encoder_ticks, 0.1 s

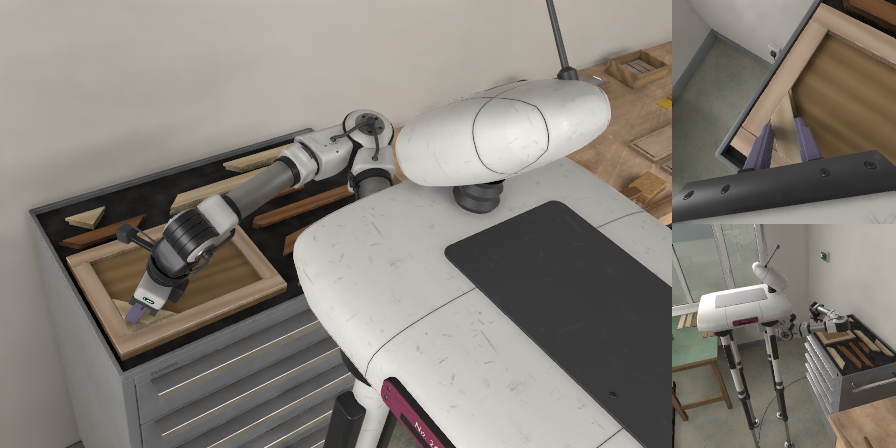R joints 34 102 -87 137 -103 70 63, 577 256 41, 32 30 -90, 71 -71 1, 30. Torso joints 679. Base. Camera -195 521 978, 56 -49 -67, -57 -81 12
2438,3214,1060,3607,881,2850,2761,30,679,0,0,2048

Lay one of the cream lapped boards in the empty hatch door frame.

2437,3214,1059,3609,879,2849,2763,45,679,0,0,2048
